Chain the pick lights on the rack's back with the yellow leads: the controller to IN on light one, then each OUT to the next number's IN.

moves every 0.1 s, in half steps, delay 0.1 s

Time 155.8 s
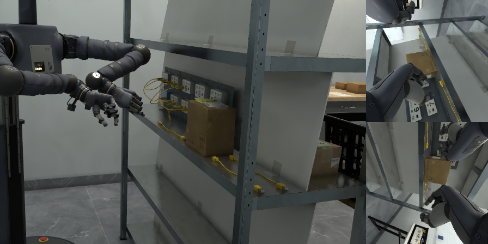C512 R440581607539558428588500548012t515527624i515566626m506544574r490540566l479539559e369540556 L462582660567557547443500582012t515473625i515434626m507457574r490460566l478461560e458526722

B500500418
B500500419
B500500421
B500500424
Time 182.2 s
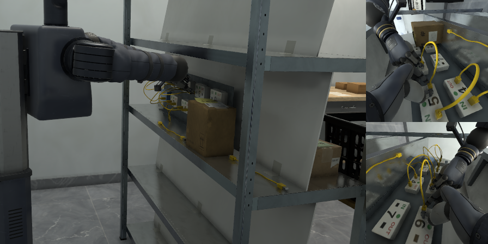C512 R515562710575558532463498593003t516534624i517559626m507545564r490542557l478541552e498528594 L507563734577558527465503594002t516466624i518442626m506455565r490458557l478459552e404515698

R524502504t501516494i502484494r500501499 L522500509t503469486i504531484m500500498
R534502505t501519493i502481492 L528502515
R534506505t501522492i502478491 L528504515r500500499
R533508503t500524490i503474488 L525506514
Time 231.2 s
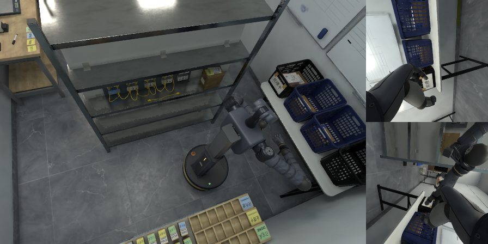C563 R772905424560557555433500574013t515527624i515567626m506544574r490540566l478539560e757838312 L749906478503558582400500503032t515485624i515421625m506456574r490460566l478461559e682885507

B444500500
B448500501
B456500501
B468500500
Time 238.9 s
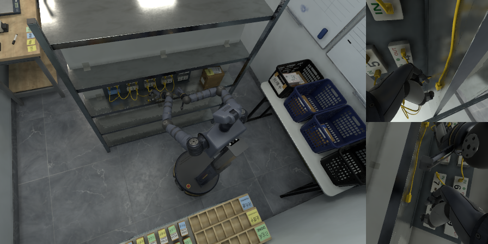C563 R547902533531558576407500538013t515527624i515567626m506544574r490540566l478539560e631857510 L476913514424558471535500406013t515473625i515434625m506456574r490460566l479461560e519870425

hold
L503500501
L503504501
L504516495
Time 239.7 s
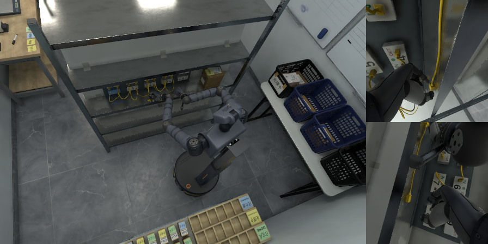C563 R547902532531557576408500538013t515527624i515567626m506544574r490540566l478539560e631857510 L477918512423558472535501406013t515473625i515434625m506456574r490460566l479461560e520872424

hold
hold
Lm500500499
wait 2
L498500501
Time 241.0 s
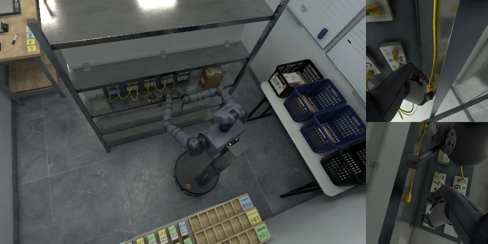C563 R547902533531557576408500538013t515527624i515567626m506544574r490540566l478539560e631857510 L477919513423558472535501406013t515473625i515434625m506456574r490460566l479461560e521873425

Lt500494500i501506500
Lt500494500i500506500
Lt500495500i500505500
Lt501494498i501505498r500500499
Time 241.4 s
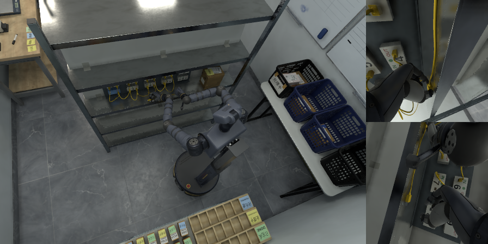C563 R547902533531557576408500538013t515527624i515567626m506544574r490540566l478539560e631857510 L477919513423558472535501406004t515467625i516439626m506456574r490460566l479461560e521873425

Lt501487496i502512496m500500498r500500497l500500498
Lt502482494i503518494m500500497
Lm500500497r500500497l501500497
Lm500500497r500500497
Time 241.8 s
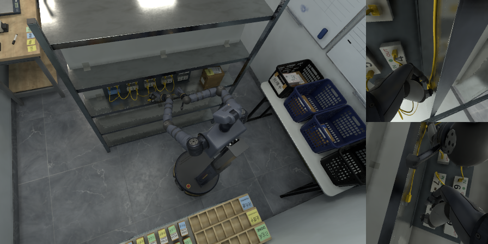C563 R547902533531557576408500538013t515527624i515567626m506544574r490540566l478539560e631857510 L477919513423558472535501406002t515465625i516441626m506456572r490460564l479461558e521873425

L499496498m500500497r500500497l501499497
L499488498m500500497r500500497
R498502501500502500500 L502478499500508500500e477492487
R494506501500508500500 L505470502500522500500m500500497r500500497l500500498
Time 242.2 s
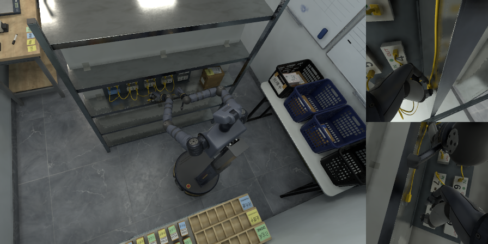C563 R547902533531557576408500538013t515527624i515567626m506544574r490540566l478539560e631857510 L476918513423558472535501406002t515466625i516441626m507456569r490460561l479460555e520872425

R491508500500510500500 L507470501500532500500
R490510498502512499500 L508478498500536500500
R491510500502512499500 L509486500500534500500m500500497r500499498l500499498
R489510501501512502500 L509494500500534500500
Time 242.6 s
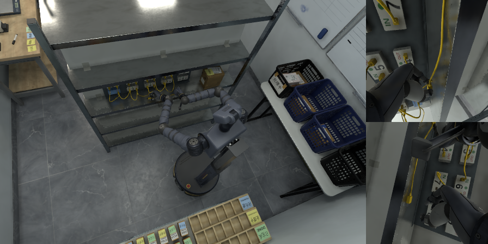C563 R546903533537557573411501545013t515527624i515567626m506544574r490540566l478539560e627859508 L478912513419558489514501401002t515466625i516441626m507456566r490460558l479460553e510872416

R490510503501512502500 L509498500500534500500
R492508502500510500500e476500490 L507496501500534500500m500499499r499499499l500499499
R491508500500510500500e476498490 L507496501500534500500
R492508502500512500500 L506496499500534500500
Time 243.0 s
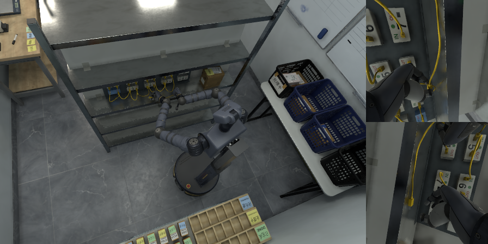C563 R544906533543557570415500552013t515527624i515567626m506544574r490540566l478539560e621860505 L480911515419557510488501401002t515466625i516441626m507456563r490459557l478459551e504871407

R492510502500512500500 L506496499499536498500r500498499
R493510504500512500500 L507498501499536498500
R492510502500512500500 L507498501500534500500
R491510500500510500500 L506498499500534500500
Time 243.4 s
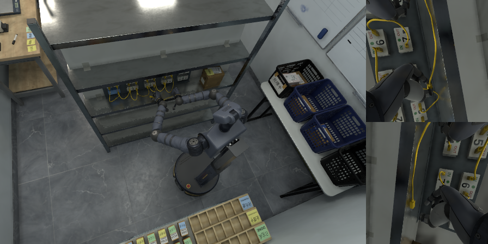C563 R543908534549557566420500560013t515527624i515567626m506544574r490540566l478539560e616861502 L482910515425558532462501408002t515466625i516441626m507455563r490457556l478458551e498868400

R492510502500510500500 L506498499500536500500
R492510502500512500500 L505496502499536498500
R490510503500512500500 L505496502499534498500
R490508503501512502500 L505498502500534500500
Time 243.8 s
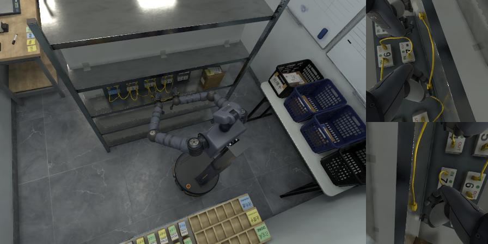C563 R541910534555557561426500567013t515527624i515567626m506544574r490540566l478539560e611862497 L484910516436557550439501421002t515466625i516441626m507455563r490457555l478458551e493860397

R494506501501508502500 L500498500500526500500
L497496499
L502500499499502498500
L502500499
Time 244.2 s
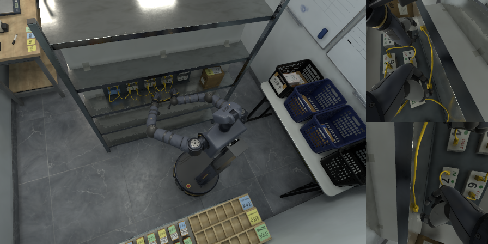C563 R539911534558557558430500571013t515527624i515567626m506544574r490540566l478539560e607863494 L484909517445557561426501433002t515466625i516441626m507455563r490457555l478458551e490847400

L500498500
hold
hold
R505508509499506498500
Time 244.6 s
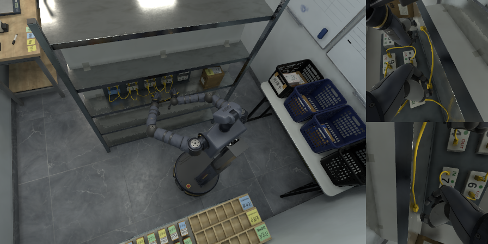C563 R539911534558557558430499571013t515527624i515567626m506544574r490540566l478539560e607863494 L484909517446558561426501433002t515466625i516441626m507455563r490457555l478458551e490846400

R509516518499510498500
R507520512
R501524502500502500500
R499526498
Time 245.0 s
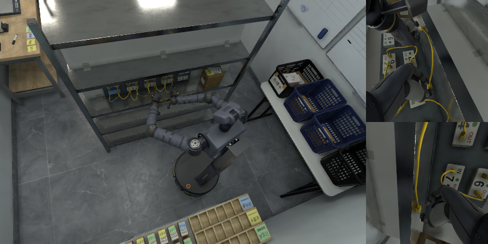C563 R541916536561557555433500575013t515527624i515567626m506544574r490540566l478539560e605865492 L485909517446558561426501433002t515466625i516441626m507455563r490457555l478458551e490846400

R500524500
R500514500
hold
hold
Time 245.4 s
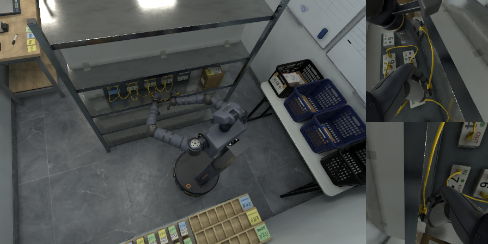C563 R541919536561557555433500575013t515528624i515567626m506544574r490540566l478539560e605866491 L485909517446558561426501433002t515466625i516441626m507455563r490457555l478458551e490846400

Rt500504500i500495500
Ri500494500
Rt501505500i501493500
Rt501504500i501493499
Rt501504500i501492499
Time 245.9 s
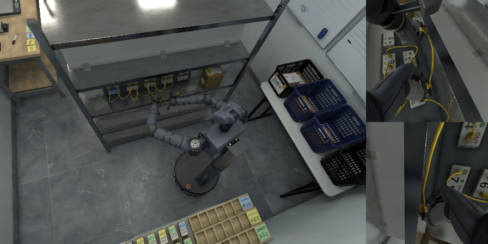C563 R541919536561557555433500574006t515532624i515562626m506544574r490540566l478539560e605866491 L485909517446558561426501433002t515466625i516441626m507455563r490457555l478458551e490846400

R501494502t500504500i501493499
R501484502500498500500t501503499
R499472498500486500500t501510497i502489497m500500497r500500498l500500498
R499468494500472500500r500500497l501500497
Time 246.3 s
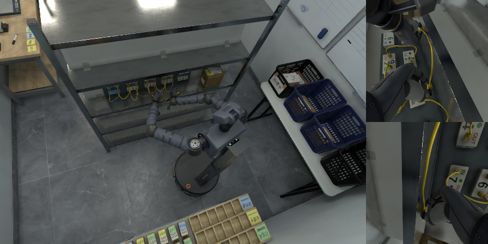C563 R540917536560557556432500573004t515532625i516559626m506544574r490540566l478539560e605866492 L484910517446558561426501433002t515466625i516441626m507455563r490457555l478458551e490846400

R501464493500464500500i502491497m500500497e550478548
R502466495500466500500t501511497i502490496m500500497r500500497l501501497
R501480497500480500500t501512497i501488496m500500497r500500497
Rt501513496i501487495m500500497l500500498
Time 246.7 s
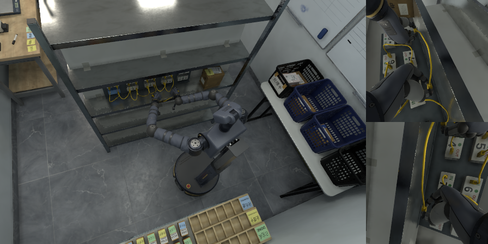C563 R540910535545557569416500554003t515533624i517558626m506544570r490540562l479540556e615862501 L485909517446558561426501433002t515466625i516441626m507455563r490457555l478458551e490846400

R497500499t501512497i501488496m500500497r500500497l500500498
R497500499500500500500t501508498i502492497m500500497l500500498
Rm500500497r500501498l500501498
R505498502500498500500i501492498 L507502496
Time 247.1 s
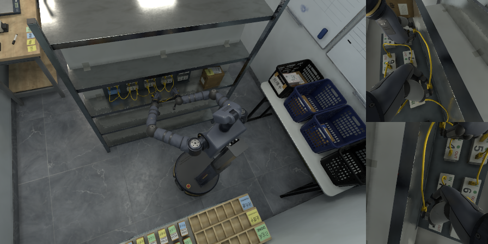C563 R539909535544557570415500553003t515533625i516558626m507544566r490540559l479540553e616861502 L484910517446558561426501433002t515466625i516441626m507455563r490457555l478458551e490846400

R521498505500492500500r500502499l500501499 L537510480500504500500
R539494509500484500500 L569518463500508500500
R549490510500476500500 L584512462500510500500
R550488512500470500500 L586504475502512499500
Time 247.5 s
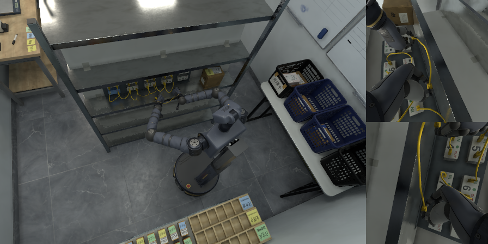C563 R545909537538557573411500545003t515533625i516558626m507544565r490542558l478541552e623861505 L495912512448558563423501436002t515466625i516441626m507455563r490457555l478458551e489853395

R546486518498468501500t501509498i502490497 L585498498502514499500
R538484525498466501500t501511497i502489496m500501499e586468529 L582496518499514498500
R533484532501466502500t501512497i502487496r499501499l500500499e583464524 L580498530499514498500
R534484534500466500500t501511497i501489496m500501499 L579502537499516498500
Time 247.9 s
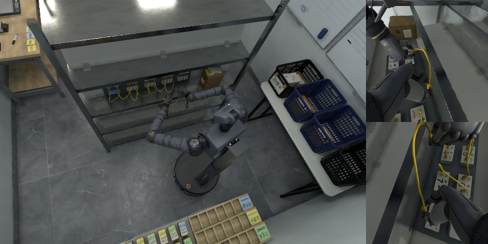C563 R553905541518557580402500522003t515533625i516558626m507544564r490542558l478541552e642856513 L513912513455558568417502444002t515466625i516441626m507455563r490457555l478458551e491859394

R531484533498466501500t501509497i501491497m500500499l500501499 L583504544499516498500
R527484533498466501500t501511497i502489496r500500499 L582502552502514499500
R520486533498464501500t501512496i502488496 L569500558502514499500
R507486530498466501500t501514496i502487495 L551490566499514498500
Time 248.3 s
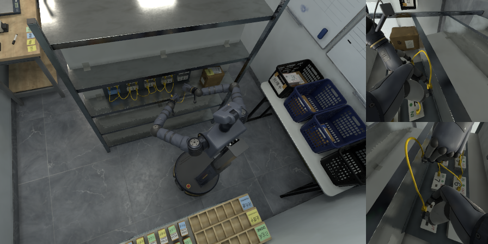C563 R559902549496557582400499495003t515533625i516558626m507545564r490543557l478542551e659849516 L531913523464558573411503454002t515466625i516441626m507455563r490457555l478458551e497859407

R487486523501470502500t502515496i503485495m500500499 L517470570499512498500
R471488513501474502500i502486495 L485452569501510497500e548370590
R462490505498478501500t501510497i501491497r500501499 L457442564502508499500e557372574
R460490501498484501500t502508498i501492498m500500501r500501500 L448442555500506500500e558416558
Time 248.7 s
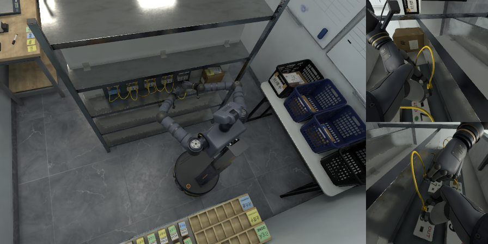C563 R553899553476557578404499472003t515533625i516558626m507545563r490543556l478542551e662843517 L532904541472558576407504463002t515466625i516441626m507455563r490457555l478458551e509833430

R468494512500490500500t501508498r500500501l501499501 L459464547500504500500e549470542
R480502526i501491497m500500502 L477492537e539508531
R492504523i501491497r500499501 L492504523498500501500e520518516
R498502510 Le505510504
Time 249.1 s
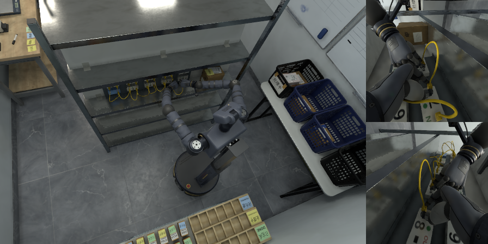C563 R548899557473557577405499468004t515533625i516558626m507545564r490543557l479541552e658841517 L526899549474558577407504465002t515466625i516441626m507455563r490457555l478458551e517830436

hold
hold
L499500498
hold
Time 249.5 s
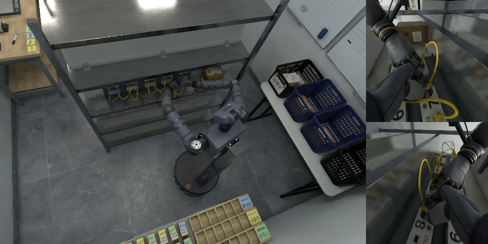C563 R548899557473557577405499468004t515533625i516558626m507545565r490542558l479541552e657841517 L526899549473559576407503464002t515466625i516441626m507455563r490457555l478458551e517831436

R500502500
hold
R499500498
hold
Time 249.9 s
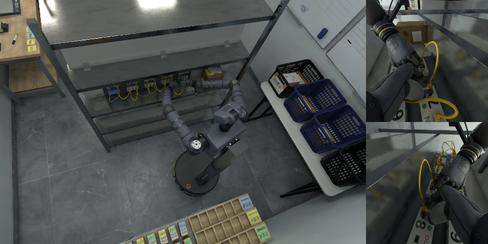C563 R548899557473557577405498468004t515533625i516558626m507545565r490542558l479541552e657842517 L526899549473559576407503464002t515466625i516441626m507455563r490457555l478458551e517831436

hold
hold
R502500504499502503500 L496500502501502497500
R501498506497502504500 L491500505
R500498509 L491500509
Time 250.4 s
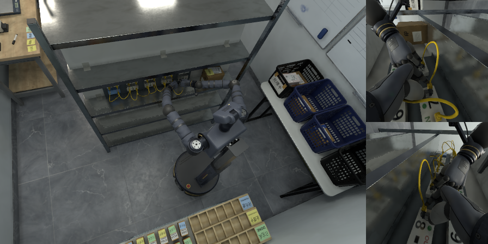C563 R548899558473557577405497469004t515533625i516558626m507545565r490542558l479541552e658842517 L525899549474559577406505465002t515466625i516441626m507455563r490457555l478458551e518832437

R497500511 L495500512
R498500508501500502500
L497500504502500499500
Rt501510497
